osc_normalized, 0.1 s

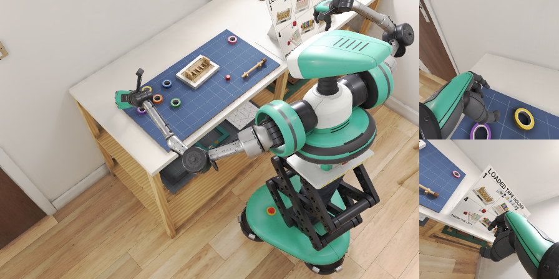R 434 -279 1032, 0 -21 -98, 100 0 1, 28, tips 15 17 125, 15 76 125, 6 44 74, -10 40 66, -21 39 59. L 660 555 854, 48 -33 -81, -57 -82 0, 40, tips 15 -9 124, 15 -84 125, 7 -44 74, -10 -41 66, -22 -39 60. Base. Camera -451 776 2105, 49 -27 -83, -51 -86 -2

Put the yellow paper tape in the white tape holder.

[0.000, 0.000, 0.000, 0.000, 0.000, 0.000, 0.42, 0.000, 0.000, 0.000, 0.000, 0.000, 0.000, 0.000, 0.000, 0.000, 0.000, 0.000, 0.000, 0.000, 0.000, 0.000, 0.028, -0.083, -0.003, 0.000, 0.000, 0.000, 0.17, 0.000, 0.000, 0.000, 0.000, 0.000, 0.000, 0.000, 0.000, 0.000, 0.000, 0.000, 0.000, 0.000, 0.000, 0.000, 0.000, 0.000, 0.000]
